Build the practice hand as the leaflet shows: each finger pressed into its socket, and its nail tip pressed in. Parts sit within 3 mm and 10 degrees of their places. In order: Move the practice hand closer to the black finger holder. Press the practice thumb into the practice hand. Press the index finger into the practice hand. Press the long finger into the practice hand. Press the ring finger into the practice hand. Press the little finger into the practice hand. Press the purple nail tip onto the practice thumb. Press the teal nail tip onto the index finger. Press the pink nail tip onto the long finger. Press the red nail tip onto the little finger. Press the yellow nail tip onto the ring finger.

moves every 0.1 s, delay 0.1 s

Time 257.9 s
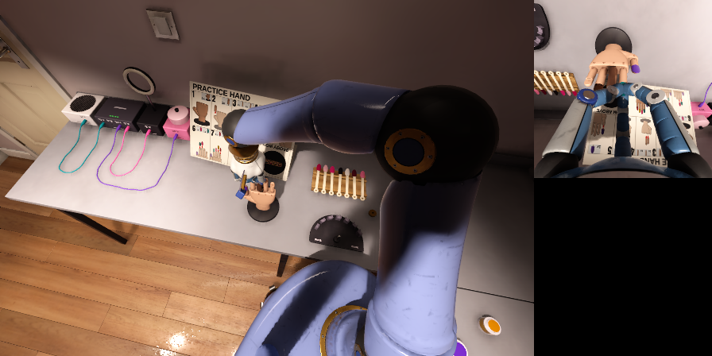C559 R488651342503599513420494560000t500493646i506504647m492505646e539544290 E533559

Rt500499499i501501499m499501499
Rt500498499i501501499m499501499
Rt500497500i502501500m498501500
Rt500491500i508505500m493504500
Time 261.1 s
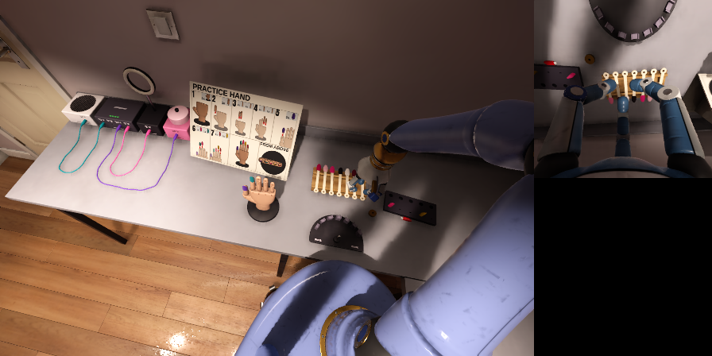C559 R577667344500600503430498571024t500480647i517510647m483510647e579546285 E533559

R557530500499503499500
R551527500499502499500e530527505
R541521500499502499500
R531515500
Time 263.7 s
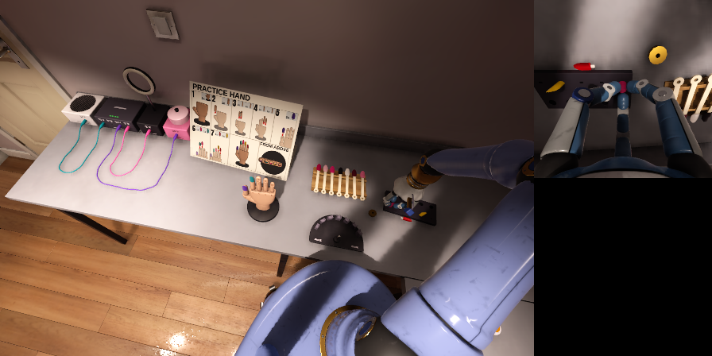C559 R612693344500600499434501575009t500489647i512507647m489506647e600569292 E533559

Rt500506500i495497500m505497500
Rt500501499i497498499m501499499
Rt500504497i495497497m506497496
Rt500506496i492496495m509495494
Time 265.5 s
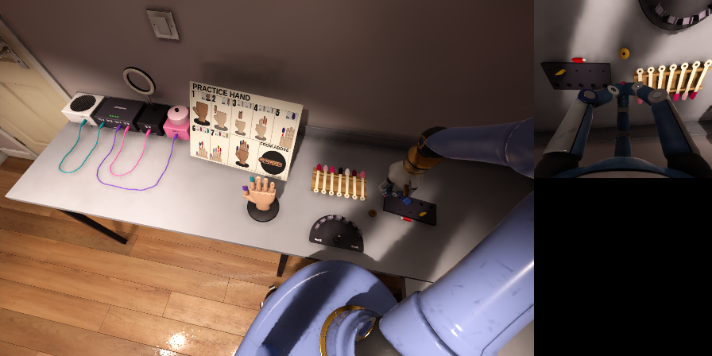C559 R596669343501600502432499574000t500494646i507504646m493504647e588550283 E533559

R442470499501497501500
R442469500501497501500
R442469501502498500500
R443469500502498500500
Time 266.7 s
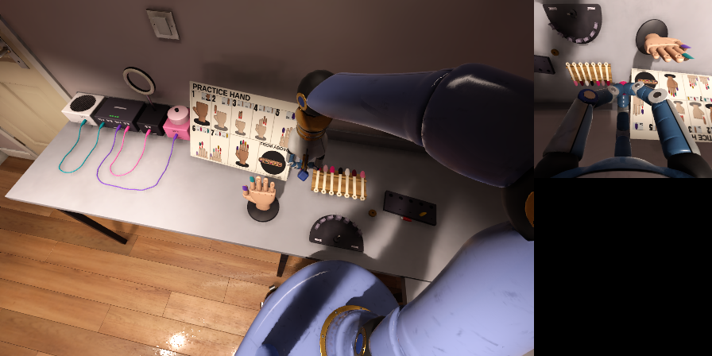C559 R520630341503599510424495564000t500494646i507504646m493504647e553532269 E533559

R450512500502497500500m516489488
R462516500
R474514500501499501500
R484510500501499501500
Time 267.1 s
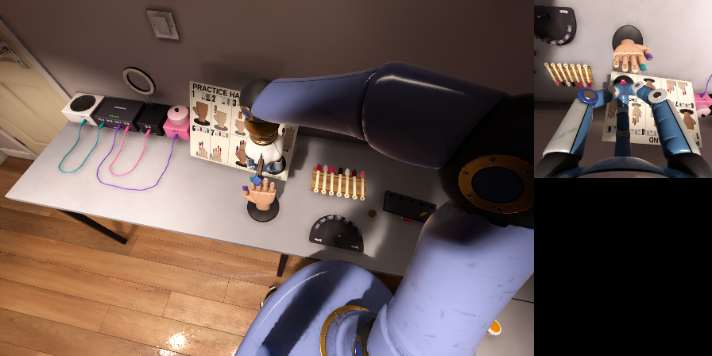C559 R498634340504599512421495561000t500494646i507504646m493504646e546536278 E533559

R492507501
R496504501
hold
hold
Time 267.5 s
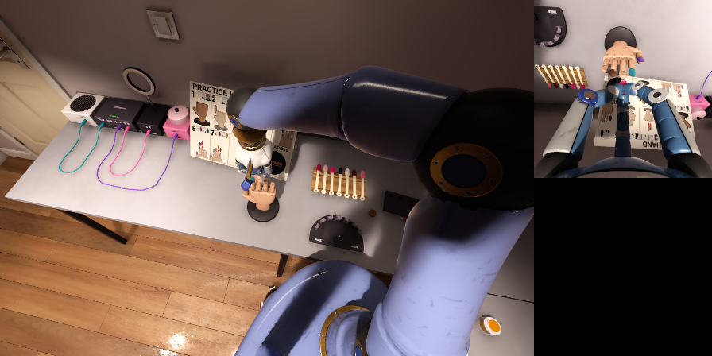C559 R493637341503599513421494561000t500494646i507504646m493504646e544538282 E533559

Ri485494491m516489489
hold
hold
R501503498502500500500
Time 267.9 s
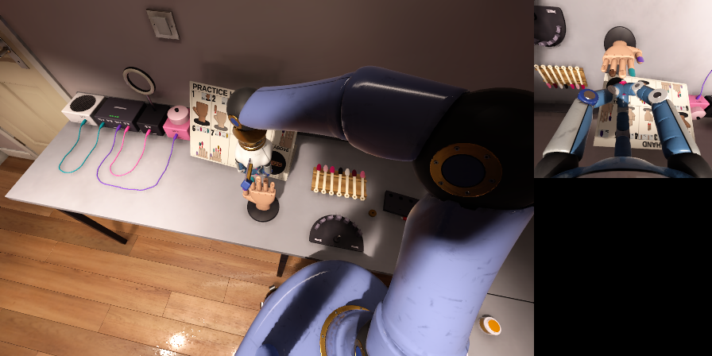C559 R493637341503599513421494561000t500494646i507504646m493504646e544538282 E533559

R501508496504501499500
R501513497503501499500
R500515499
R501513501501500500500e501504508
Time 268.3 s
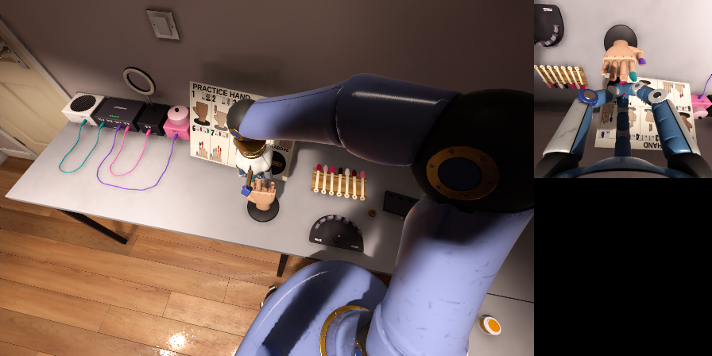C559 R493641340504599517421493561000t500494646i507504646m493504646e543538281 E533559

R501508502
hold
hold
R500500500
hold
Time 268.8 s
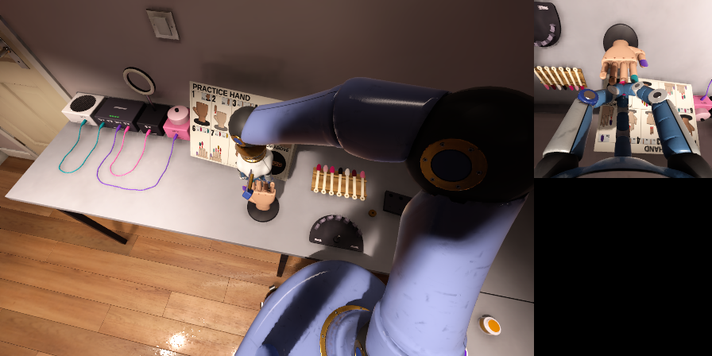C559 R493645340504598517421492561000t500494646i507504646m493504646e543539284 E533559

hold
hold
R499501500
R498502501
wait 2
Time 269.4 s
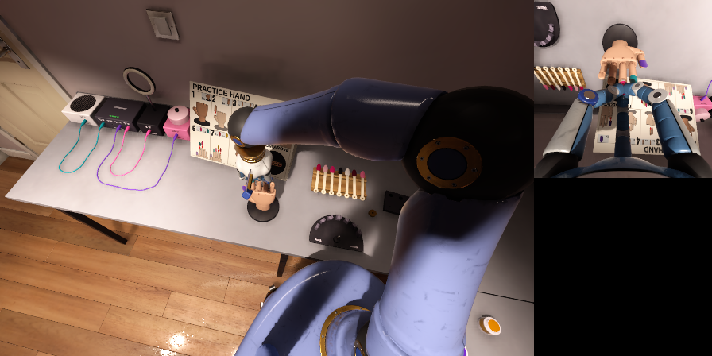C559 R493645340504598517421492561000t500494646i507504646m493504646e543540284 E533559

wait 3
R500500500500501499500
R501500501
R501501501500500500500
R500502500t499512493i486494491
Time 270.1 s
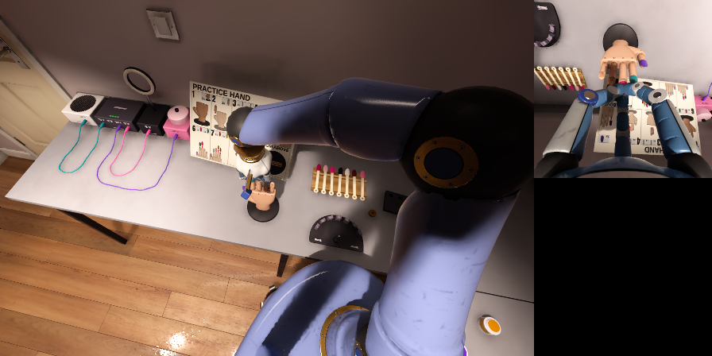C559 R493645341505598517422493562000t500494646i507504646m493504646e542540284 E533559

R500503500
R500503500
Rt499508496i492496496m512492492
Rt499509495i490496495m514491491
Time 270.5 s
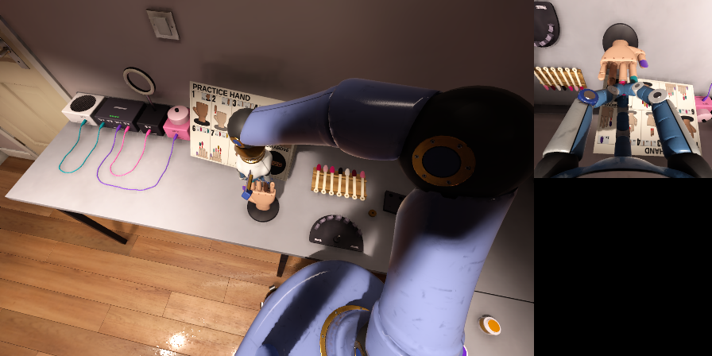C559 R493646341504598517422493562000t500494646i507504646m493504646e542540285 E533559

Rt499510494i488495493m515490489
Rt499512493i486493491m517489487
Rt499512493m517489488
Rt499512493
Rt499511494
Rt499511494
Rt499512494i487494492
R501502500t499512493
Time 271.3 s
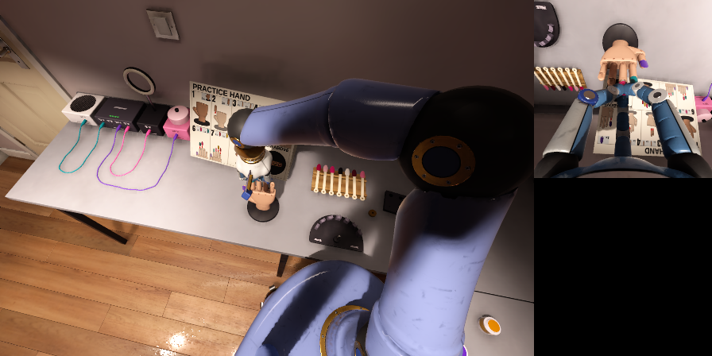C559 R493646341504598517422492562000t500494646i507504646m493504646e542540285 E533559

R501504500t499512493
R501505501t498511493
R501505501t498511493
R501505500t498511493
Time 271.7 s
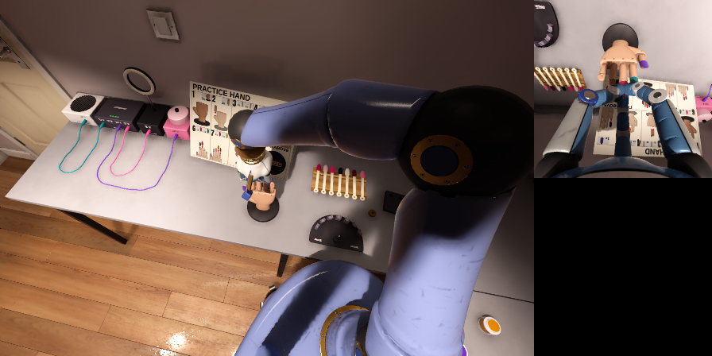C559 R493647341504598518422492562000t500494646i507504646m493504646e542540285 E533559

R501505500t498511494
Rt498511494
R500503500t498511494
Rt498511493
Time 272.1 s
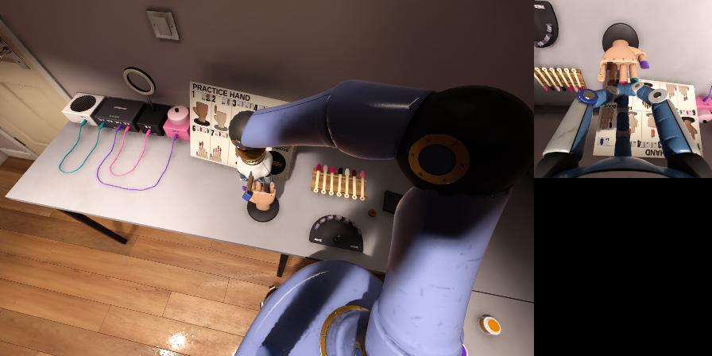C559 R493648341504598518422492562000t500494646i507504646m493504646e542541286 E533559

Rt498511493
Rt498511494
Rt498511494
Rt498511494
R501502500t498512494
R501500500t498512494
R500499500t498512494
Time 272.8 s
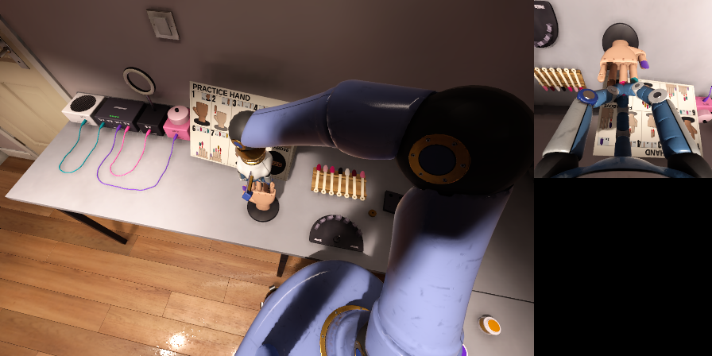C559 R493648341504598518422492562000t500494646i507504646m493504646e542541286 E533559

Rt498512494
Rt498512493
Rt498511493
Rt498511493i488494493
Rt498511494
Rt498510495i490496495m515491490
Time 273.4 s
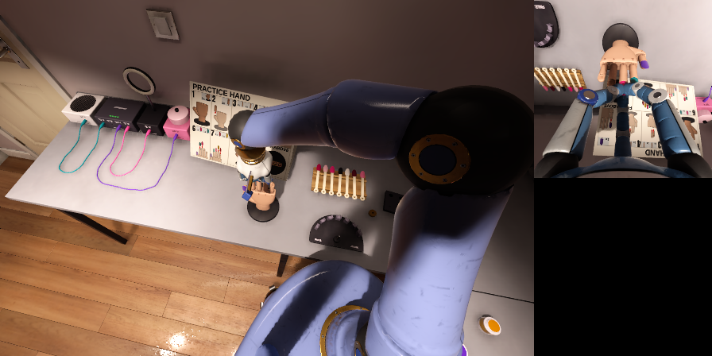C559 R493648341504598517422493562000t500494646i507504646m493504646e542541286 E533559

Rt498508496i493497496m513492492
Rt499506497i494498497m510494494
Rt500502499i498499499m504498498
Rt500499500i500500499m499500500
Rt500499500i501500500
Rt500498500i501501500m499500500
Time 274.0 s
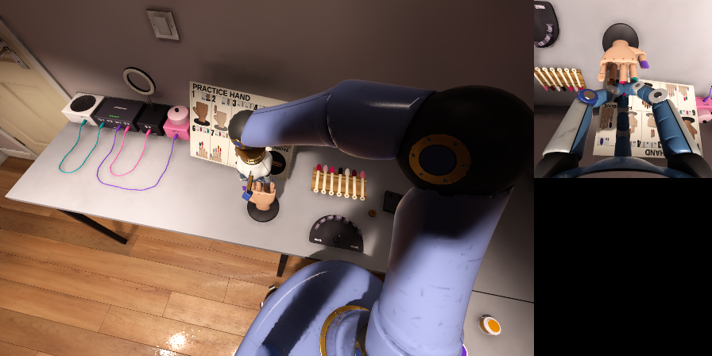C559 R493648341504598517422493562001t500493646i508505646m492505647e542541286 E533559

Rt500498499i502501500m499501499
Rt500493500i505503500m496503499
Rt500488500i510506500m490506499
Rt500488500m491506500
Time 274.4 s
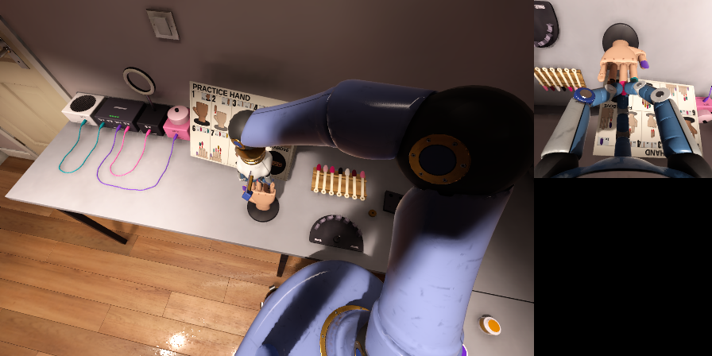C559 R493648341504598517422493562007t500489646i510506646m490506646e542541286 E533559

hold
Ri503502501m497502501
Rt500499501
R500499500
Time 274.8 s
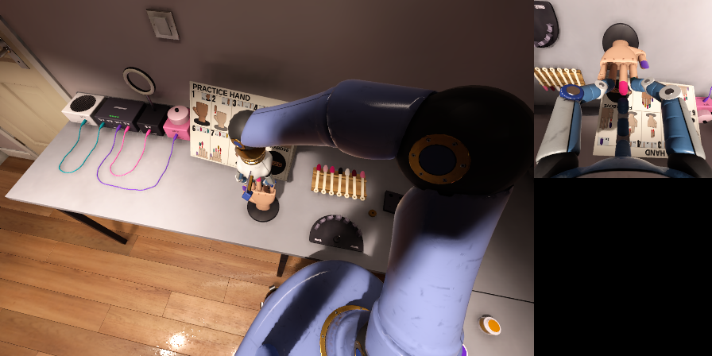C559 R493648341504598517422493562029t500477647i519511647m480512647e542541286 E533559

hold
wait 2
R502488499
R506475498500499500500
R522467496499496500500
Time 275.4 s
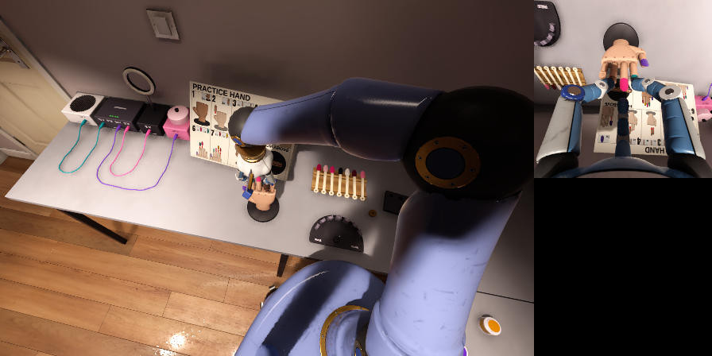C559 R494644341504598517421492561029t500477647i519511647m480512647e543540284 E533559

R540465494498493499500
R553475493497491498500
R560489493497489498500
R561506493496488499500
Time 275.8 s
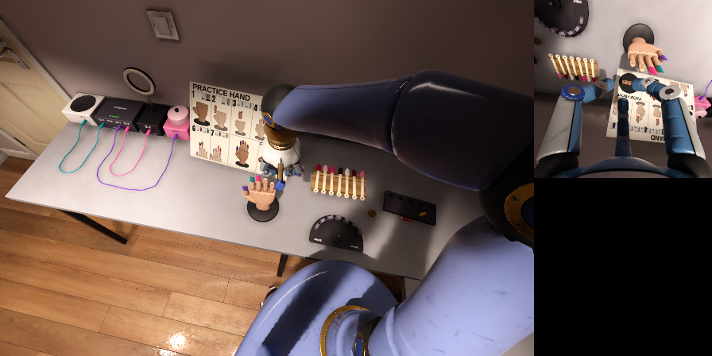C559 R512632339504599516415495552029t500477647i519511647m480512647e550533271 E533559

R560518493496489499500t500498500i502501500m498501500
R558526494497489498500t500492500i507504500m493504500
R557530494497489498500t500487500i512506500m489506500
R557532494497490499500t500484500i515508500m486508500
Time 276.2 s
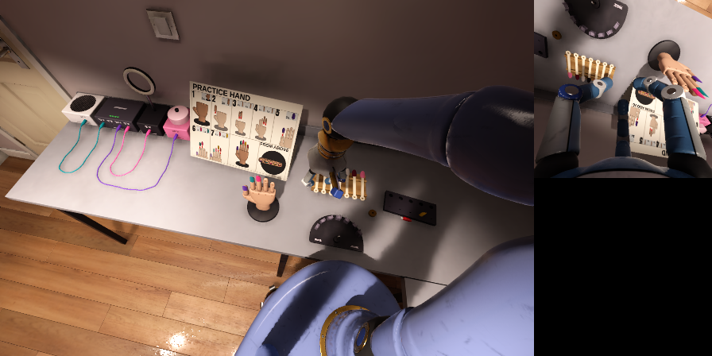C559 R538640336503599511407498536039t500472647i523514647m477514647e556531265 E533559

R558533494498490499500t500483500i516509500m485509500
R558533492498489499500t500486500i513508500m487507500
R558533491498489499500
R558532492498490498500
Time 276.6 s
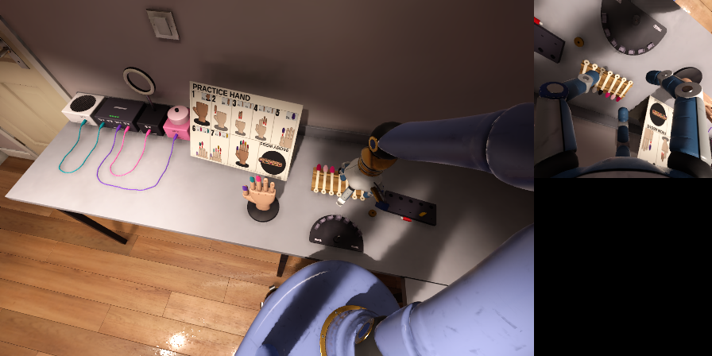C559 R567657333501600508402500518080t500451647i541524647m459524647e573536271 E533559

R557531493498490498500
R557530493498490499500m499501500
R556529492498490499500
R556530492498489499500
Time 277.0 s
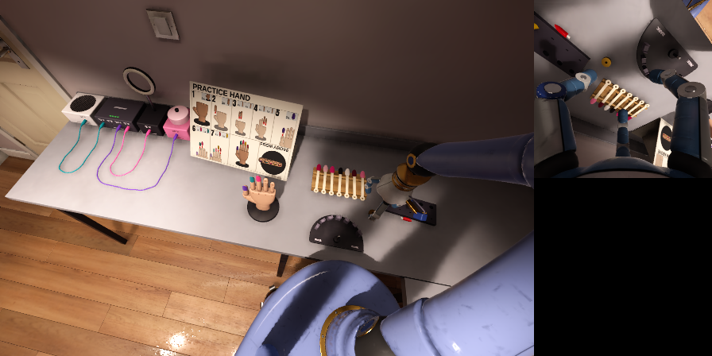C559 R589669330501600505400500504083t500451647i543525647m458524647e585543274 E533559

R555531492498489499500
R552531492498490499500
R548529492499491499500
R539523493499493499500
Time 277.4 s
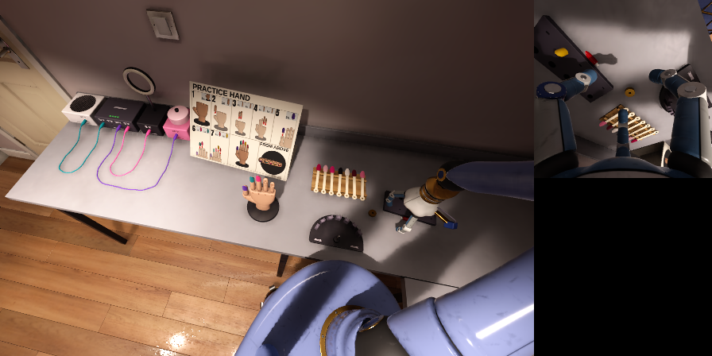C559 R612683326500600501401500488083t500450647i543525647m457525647e602555275 E533559

R530516495499495499500
R520510497500497499500
R511506498500498499500
R505502499
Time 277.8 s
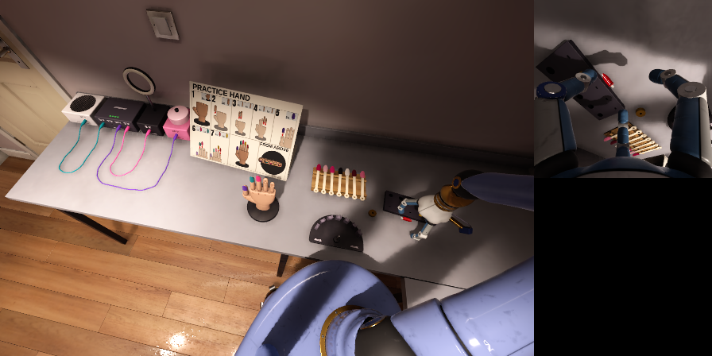C559 R624689324500600500402500481083t500450647i543525647m457525647e611564273 E533559

R502500500
hold
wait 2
R500507500
R500515500
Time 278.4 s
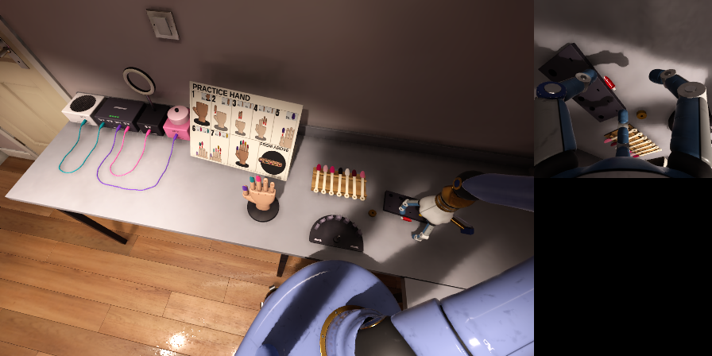C559 R625690324500600500402500480083t500450647i543525647m457525647e611565274 E533559

R501519500
R501520500
R502518501
R502514504
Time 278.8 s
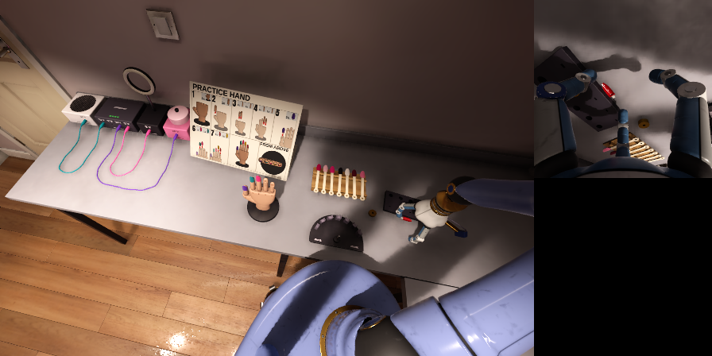C559 R625698324500600500402500480083t500450647i543525647m457525647e613570277 E533559

R502507507
R502502509500499500500
R504500511
R504500513
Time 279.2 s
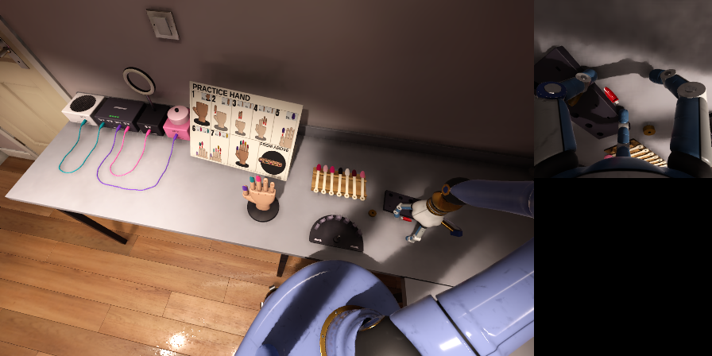C559 R626701327500600500402500480082t500451647i543525647m458525647e614574279 E533559

R504500513500499500500
R504500513500498499500t500499499m498499499
R504499513m497499499
R504499513500499500500m497499500
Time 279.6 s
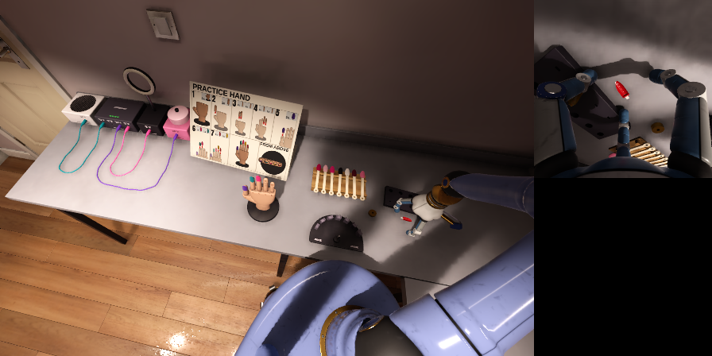C559 R628701332500600500402500478082t500451647i543525647m459525647e614577281 E533559

R504500511501499500500m497499500
R503500508501499500500
R501500505m498499500
R500499502
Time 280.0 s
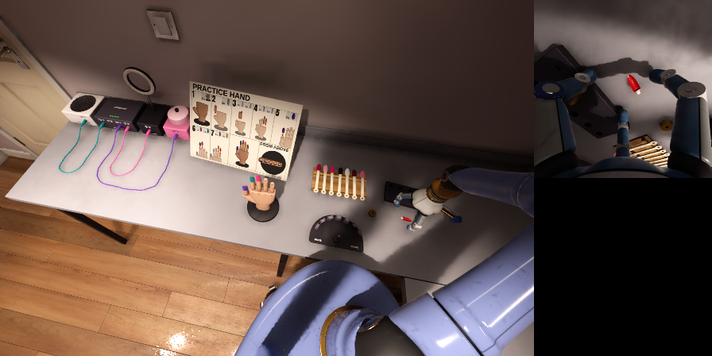C559 R630701337500600500403500477083t500451646i543525647m457524646e615579283 E533559

R499494499
R498489497500499500500t500499501
R497489495500493500500t500500501m500501501
R496491495500488500500t500503500i498498499m503500500
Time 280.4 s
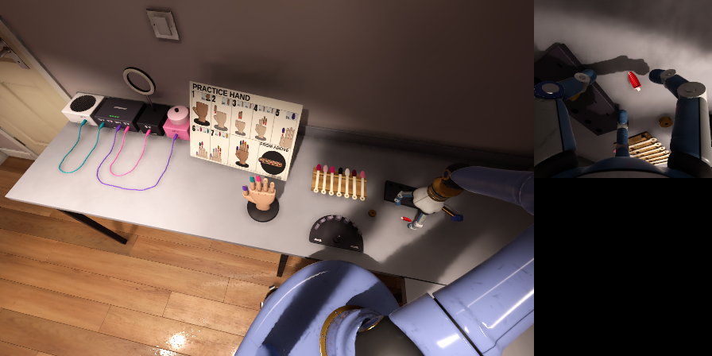C559 R629699337500600500403501476084t500450646i543525647m456524646e614577282 E533559

R495492496499486500500t500509500i493496500m508497500
R494492496499485500500t500512500i490494500m511495500
R494493496500485500500t500512500i490494500m511494500
R494493497500485500500t500512500i489494500m510494500e503497491
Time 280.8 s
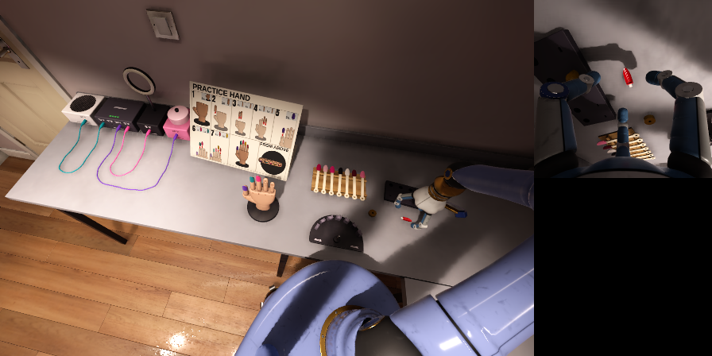C559 R627695335501600500410501457070t500458647i537521647m462522647e614574279 E533559

R495492498500486500500t500513500i489494500m511494500e503497491
R496493497500487500500t500513500i489494500m511494500e501496493
R496495498500489500500t500512500i489494500m511494500e500497496
R497497499500493501500t500506500i495497500m506496500e501499497
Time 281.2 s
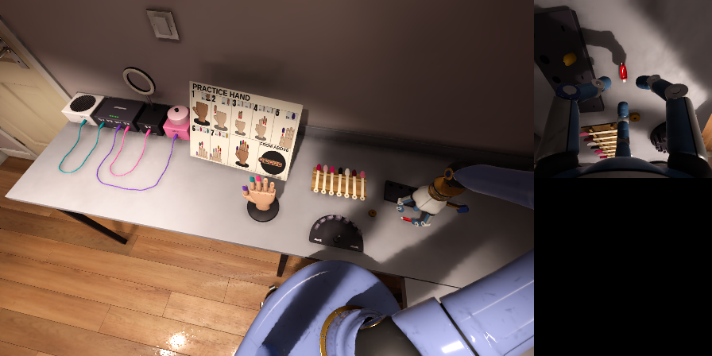C559 R625692334501600500422501438039t500474647i524514647m475515647e615572276 E533559

R499499499500497501500t500504500i495497500m505497500
Rt500503499i496498499m503498499
Rt500508496i490494495m509495495
Rt500499500i499499500m502499500
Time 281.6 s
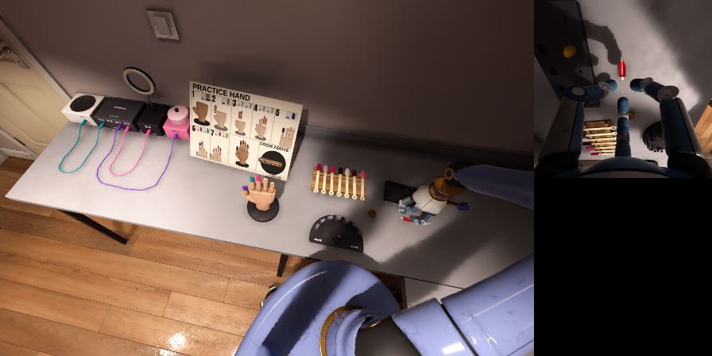C559 R624691333500600500426501433023t500482647i517510647m482510647e615572275 E533559

Rt500497501
hold
hold
hold
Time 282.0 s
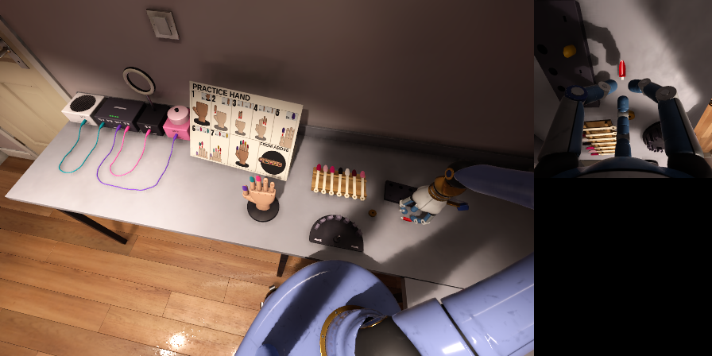C559 R624691333500600500426501433020t500481646i515509647m484509647e615572275 E533559

R500499500
hold
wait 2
R499509501
R498518501500499500500
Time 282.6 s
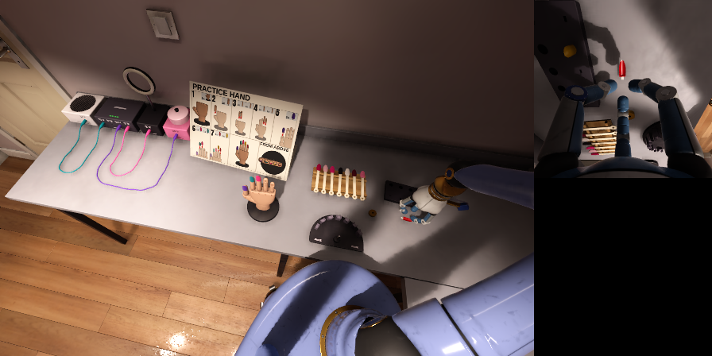C559 R624691333500600501426501433020t500481646i515509647m484509647e615572275 E533559

R498520501
R499519501500499500500
R500515501
R500510500
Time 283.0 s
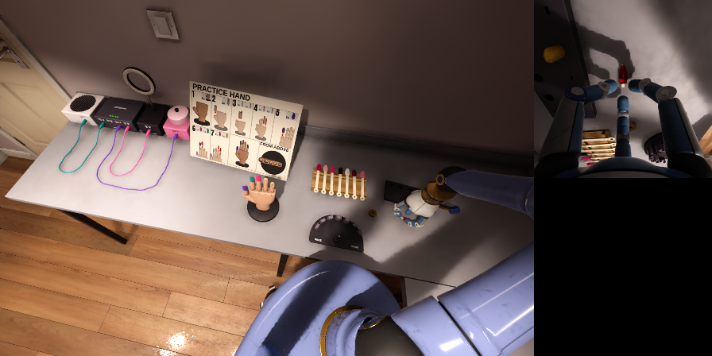C559 R624700334500600500427500432020t500481646i515509647m484509647e616577279 E533559

R500505500
hold
hold
hold
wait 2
